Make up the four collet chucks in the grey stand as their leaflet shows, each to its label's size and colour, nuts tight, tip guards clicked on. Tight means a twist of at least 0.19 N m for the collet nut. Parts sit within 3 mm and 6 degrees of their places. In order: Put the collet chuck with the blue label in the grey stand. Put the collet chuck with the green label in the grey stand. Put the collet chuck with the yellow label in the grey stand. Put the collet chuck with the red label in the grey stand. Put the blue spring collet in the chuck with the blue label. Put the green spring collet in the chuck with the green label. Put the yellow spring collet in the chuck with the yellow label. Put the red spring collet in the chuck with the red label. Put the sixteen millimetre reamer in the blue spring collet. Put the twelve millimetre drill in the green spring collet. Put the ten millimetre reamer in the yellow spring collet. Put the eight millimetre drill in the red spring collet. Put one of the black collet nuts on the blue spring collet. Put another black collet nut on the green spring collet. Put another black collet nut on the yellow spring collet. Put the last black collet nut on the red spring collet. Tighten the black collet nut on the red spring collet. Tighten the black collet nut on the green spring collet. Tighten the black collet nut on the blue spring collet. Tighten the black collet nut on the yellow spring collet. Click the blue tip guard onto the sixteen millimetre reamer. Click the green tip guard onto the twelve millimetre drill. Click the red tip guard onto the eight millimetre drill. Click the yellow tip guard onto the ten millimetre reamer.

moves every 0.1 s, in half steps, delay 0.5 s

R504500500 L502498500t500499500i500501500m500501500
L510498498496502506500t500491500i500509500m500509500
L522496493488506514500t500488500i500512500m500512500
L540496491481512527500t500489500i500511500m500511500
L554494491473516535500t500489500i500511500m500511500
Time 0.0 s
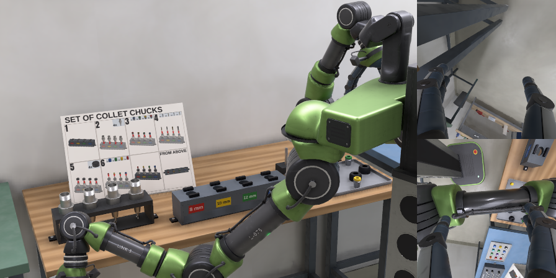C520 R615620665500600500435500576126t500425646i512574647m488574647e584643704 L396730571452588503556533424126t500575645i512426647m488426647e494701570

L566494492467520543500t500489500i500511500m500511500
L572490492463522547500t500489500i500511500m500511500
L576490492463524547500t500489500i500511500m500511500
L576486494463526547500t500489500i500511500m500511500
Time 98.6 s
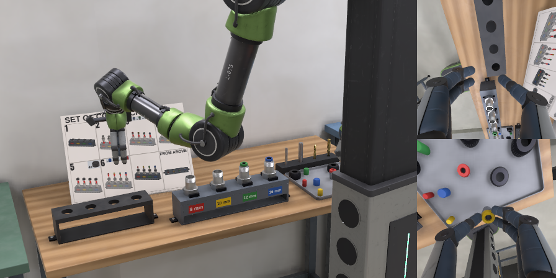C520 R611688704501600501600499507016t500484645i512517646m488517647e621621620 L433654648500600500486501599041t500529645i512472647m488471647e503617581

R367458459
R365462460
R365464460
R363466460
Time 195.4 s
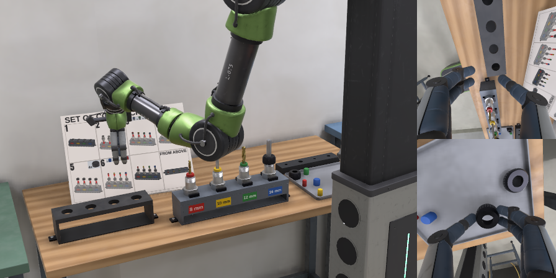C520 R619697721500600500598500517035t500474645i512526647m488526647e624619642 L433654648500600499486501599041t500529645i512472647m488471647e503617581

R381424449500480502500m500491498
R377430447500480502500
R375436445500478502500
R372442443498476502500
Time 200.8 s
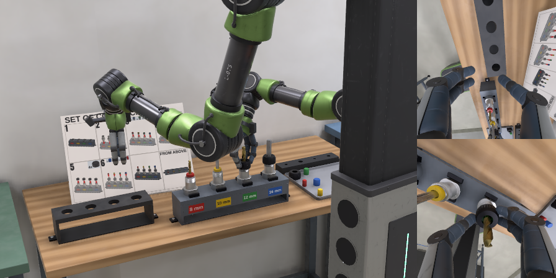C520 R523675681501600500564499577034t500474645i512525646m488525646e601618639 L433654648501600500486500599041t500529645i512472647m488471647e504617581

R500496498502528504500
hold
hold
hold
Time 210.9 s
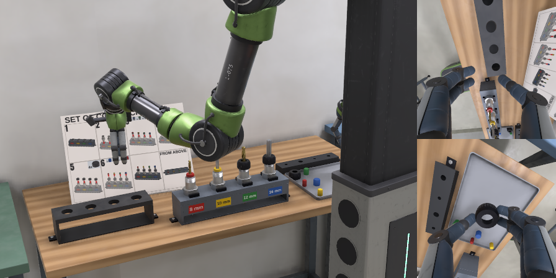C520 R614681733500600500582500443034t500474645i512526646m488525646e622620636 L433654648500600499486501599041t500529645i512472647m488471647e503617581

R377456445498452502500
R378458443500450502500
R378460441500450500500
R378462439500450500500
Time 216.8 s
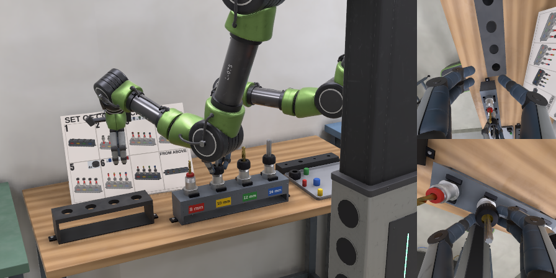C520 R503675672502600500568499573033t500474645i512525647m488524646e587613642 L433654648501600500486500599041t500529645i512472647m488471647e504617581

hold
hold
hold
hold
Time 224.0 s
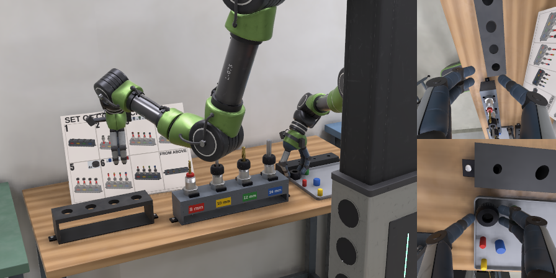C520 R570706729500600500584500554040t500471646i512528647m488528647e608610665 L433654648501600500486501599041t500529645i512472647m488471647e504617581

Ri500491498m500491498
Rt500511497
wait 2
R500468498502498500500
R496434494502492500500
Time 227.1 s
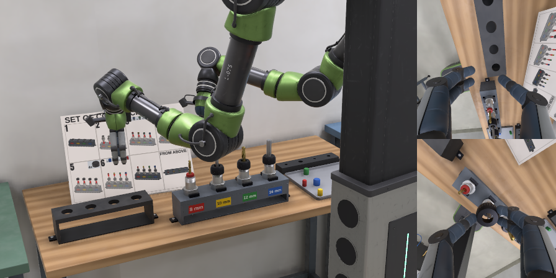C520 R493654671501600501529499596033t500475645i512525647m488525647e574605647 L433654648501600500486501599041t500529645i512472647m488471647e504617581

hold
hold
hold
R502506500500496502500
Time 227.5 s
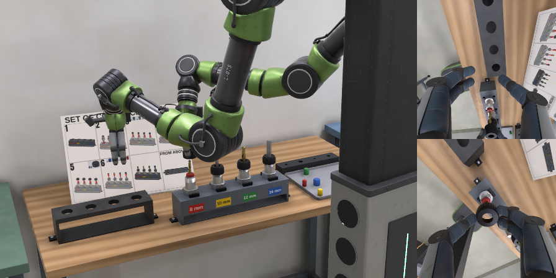C520 R482658663501600500518499598033t500475645i512525647m488525647e565599646 L433654648501600500486500599041t500529645i512472647m488471647e504617581

R502516502500492502500
R504532502500484500500
R504544502500476500500
R502552500500472500500
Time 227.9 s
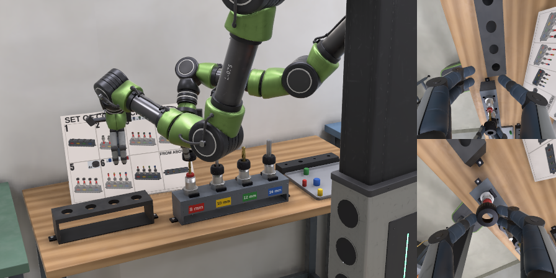C520 R482658662501600500516500599033t500475645i512525647m488525647e565599646 L433654648501600500486500599041t500529645i512472647m488471647e504617581

R502556500500470502500
R502548500500472502500
R504540500500474502500
R504526498500478500500
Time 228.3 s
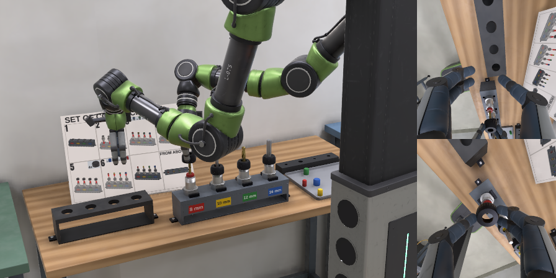C520 R482661662500600500513500599033t500475645i512525647m488525647e564598646 L433654648501600500486500599041t500529645i512472647m488471647e504617581

R506518498500482500500
Rt500509497i500490497m500491497
hold
hold
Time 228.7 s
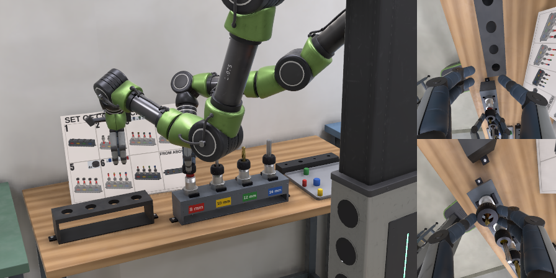C520 R482670663500600500497500600033t500475645i512525647m488525647e559594648 L433654648501600500486500599041t500529645i512472647m488471647e504617581

hold
R502498500500550500500t500512497
R500496500500598502500t500513497i500491498m500491498
R502496498500640502500
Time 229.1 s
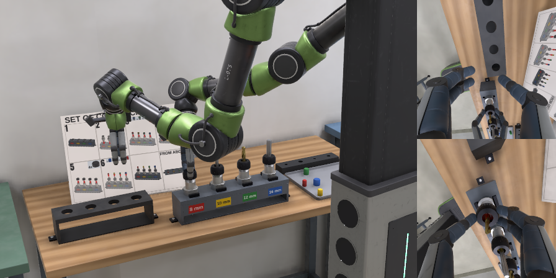C520 R482674662500600500486500599033t500475645i512525647m488525647e556590649 L433654648501600500486500599041t500529645i512472647m488471647e504617581

R504496498500654502500
R504498498498660502500
R502498498498658504500
R502496498498652504500
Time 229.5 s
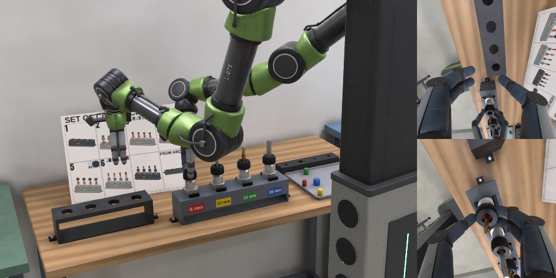C520 R482674663500600500490500599033t500474645i512524646m488524646e556590649 L433654648501600500486500599041t500529645i512472647m488471647e504617581

R502496498500646504500
R500496498500610504500
R500496498500566506500
R500496498502528504500
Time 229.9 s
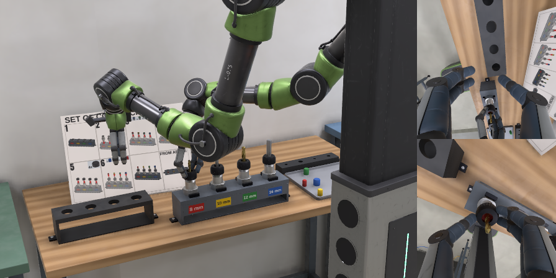C520 R482674663501600501564498576033t500475645i512525646m488525646e572605643 L433654648501600500486500599041t500529645i512472647m488471647e504617581

R500496498502510502500
hold
hold
Ri500489497m500490497
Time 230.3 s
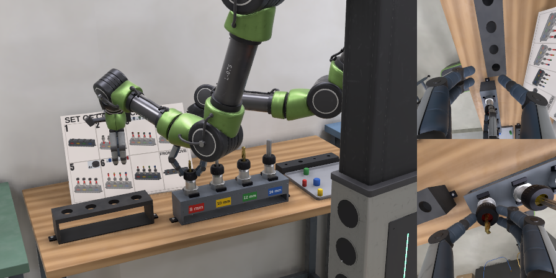C520 R482674663501600500600499506033t500475645i512525646m488525646e581611636 L433654648501600500486500599041t500529645i512472647m488471647e504617581

hold
Rt500508498i500493498m500493498 Lt500506501i500494500m500494500
Rt500502500i500498500m500498500
Rt500499500i500501500m500501500 Lt500505500
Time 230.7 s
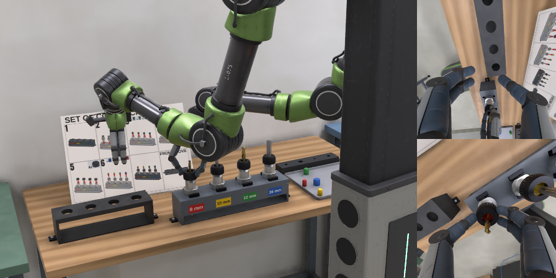C520 R482674663500600500600500494033t500475645i512525646m488525646e582612635 L433654648501600500486501599041t500529645i512472647m488471647e504617581

Rt500498500i500502500m500502500
Rt500496500i500503500m500503500
R504498500t500494500i500505500m500505500
Rt500492500i500508500m500508500
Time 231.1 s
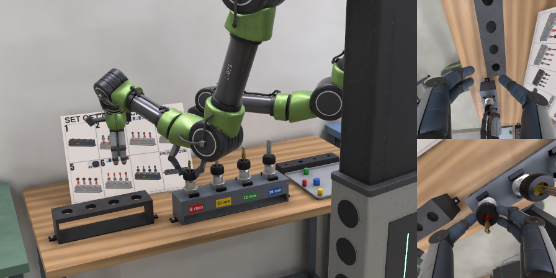C520 R482674663500600500600500494033t500475645i512525646m488525646e582612635 L433654648501600500486500599046t500532646i512469647m488469647e504617581

Rm500506500
Ri500503500m500503500
hold
hold
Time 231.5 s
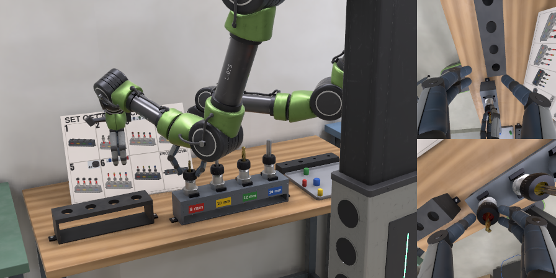C520 R481674663500600500600500494040t500472646i512529647m488528647e582612635 L433654648501600500486500599052t500535645i512466647m488466647e504617581

R504498498
R504490498500496500500 L510498502
R504470498500486500500 L532498507
R502448500500474500500 L562496516
R504424500500464500500 L595494526500498500500
R508412502500456500500 L615492531500496500500
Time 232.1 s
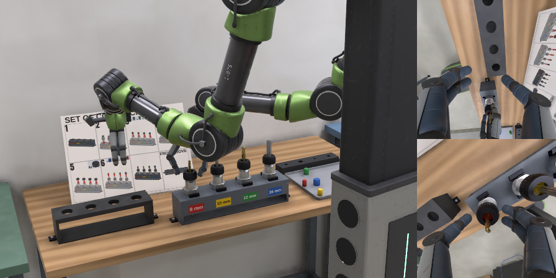C520 R482674663500600500600500494053t500465646i512535647m488534647e582612635 L433654648501600500486500599052t500535645i512466647m488466647e504617581

R524416509500452500500 L627492535500494500500
R546432517500450500500 L631492537
R573448530500450498500 L633494537
R595462538498450498500 L631500537502498500500
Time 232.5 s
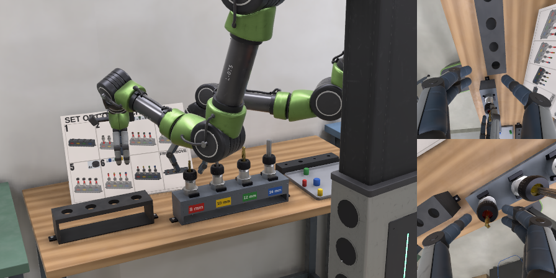C520 R482670663500600500600500500053t500465646i512535647m488534647e582612635 L436654649501600500486500599052t500535645i512466647m488466647e506618581

R609472543498450498500 L627510535
R615482547498450500500 L615522531
R617490547500452500500 L585534522
R615496547500452498500 L554540513500500500500
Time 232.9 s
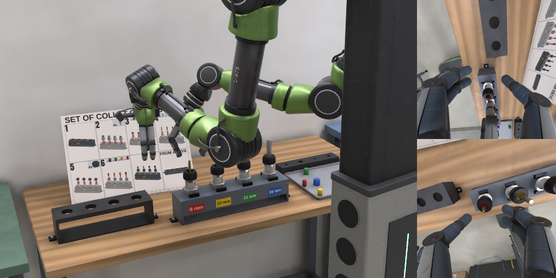C520 R484657664499600501597500525053t500465646i512535647m488534647e582612637 L455653655500600499483501599052t500535645i512466647m488466647e515620577

R609504543500452498500 L528532505
R597514539500452498500
R575526530500454498500
R551532519500462498500
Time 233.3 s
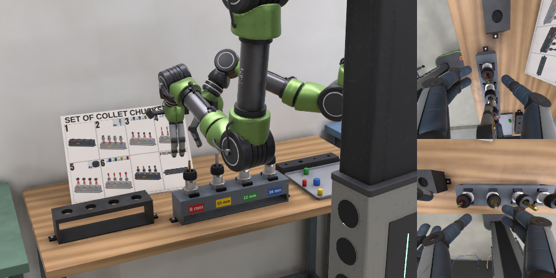C520 R500652671499600500586500551053t500465646i512535647m488534647e590615639 L475654661500600500482500598052t500535645i512466647m488466647e522621572

R526524507500476498500
R512512502500488498500
hold
hold
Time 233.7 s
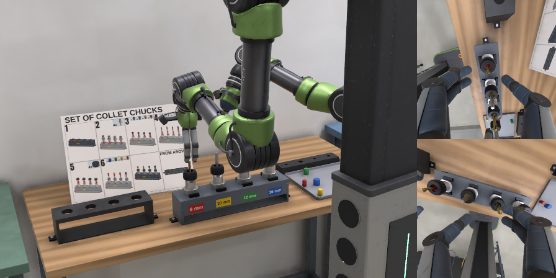C520 R517652678499600500569501572053t500465646i512535647m488534647e597617640 L482660663500600500482500598052t500535645i512466647m488466647e524621570

hold
R500524498500486500500t500501500i500499500m500499500 L500518502500498500500i500501500m500501500
R500548496500472500500t500505499i500496499m500496499 L500538506500496500500t500494499i500505499m500504499
R500572496500460500500t500502500i500497500m500497500 L500558506500492500500t500497500i500502500m500503500
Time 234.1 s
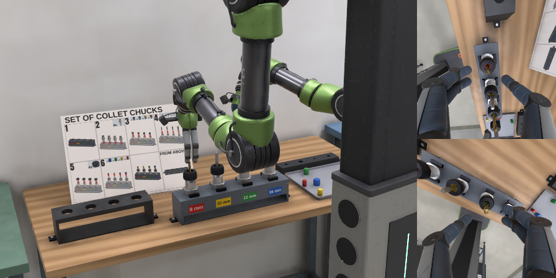C520 R524656681499600500556500583053t500465646i512535647m488534647e599617641 L482660663500600500482500598052t500535645i512466647m488466647e524621570

R500580496500454500500t500504499i500496499m500496499 L500566504502492500500t500494499i500505499m500505499
R500580496500452500500t500500501i500499500m500499500 L500566500502492502500t500501501i500500501m500500501
R502570498500454500500 L502558498i500499500
R502546498500466500500t500499500m500501500 L502538498
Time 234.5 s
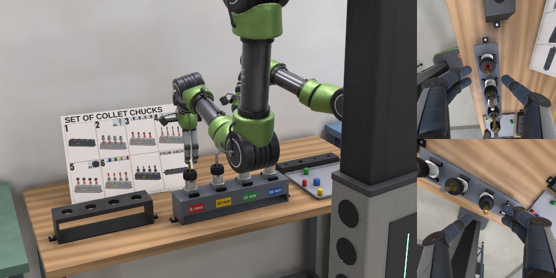C520 R524658681500600500553500585052t500465646i512535647m488534647e598617641 L482661663500600500482500598052t500535645i512466647m488466646e524621570

R504524498 L502520498500498500500i500499500
L502506498
hold
hold
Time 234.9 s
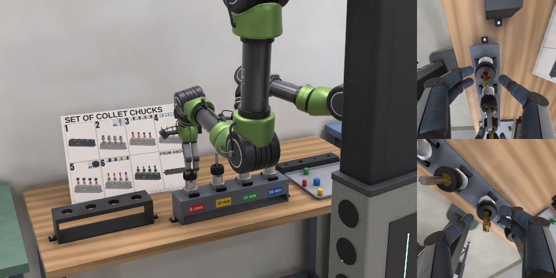C520 R523671680500600500530500595045t500468645i512531646m488531646e596616642 L482672664500600500477500597045t500531645i512470647m488469646e524621569

Rt500504500i500496500m500496500 L502498498500502500500t500495500i500504500m500505500
R500498498500502500500 Li500505500m500506500
Rt500504500i500496500m500496500 L502498500500504500500t500494500i500505500
R500498498500504500500t500504500i500496500m500496500 Lt500494500i500505500m500506500
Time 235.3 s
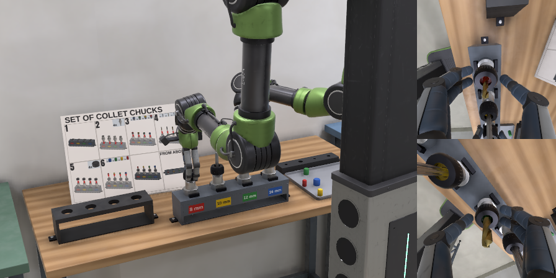C520 R524675680500600500519500598047t500468645i512531646m488531646e594615644 L482675664500600500476500597047t500533646i512468647m488468647e524621569

Rt500504500i500496500m500496500 Lt500499500i500505500m500506500
R502500500500510500500t500501500i500496500m500496500 L502498498500510500500t500499500i500501500m500502500
R502500500500546500500t500502500i500499500m500499500 L502500498500546500500t500494498i500504499m500505498
R502500500500586500500t500507498i500495499m500495499 L502500498500586500500t500488496i500507498m500508497
R502500498500622500500t500513496i500492498m500492498 L502500498500622500500t500484495i500510497m500510497
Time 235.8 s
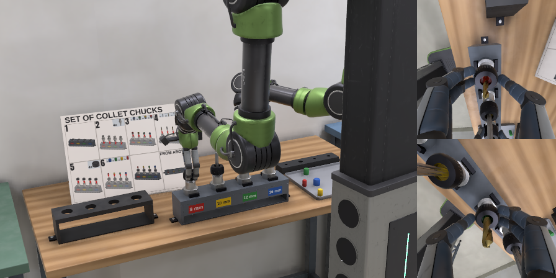C520 R523675680500600500519500598039t500472645i512528646m488528646e594615644 L482675664500600500478500597037t500528646i512473647m488473647e524621569

R502498498502644500500t500513496i500492498m500491498 L502498498500644500500
R502498498502654502500t500513497i500491498m500490498 L502498498502654500500t500486496
R502498498502658502500t500513497 L500498498502658498500
R502498498502654504500 L500498498502656498500
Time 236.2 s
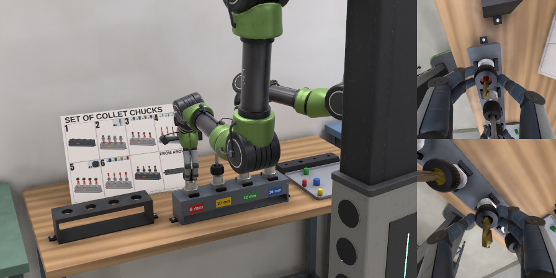C520 R523676680500600500532500595036t500472645i512526647m488526647e595615643 L482675664500600500490500600035t500527646i512474647m488475647e524621569

R502498498502648504500 L500498498500650498500
R500498498502622504500 L502498500500624498500
R498498498502580504500 L502498500498580498500
L502498500498540498500
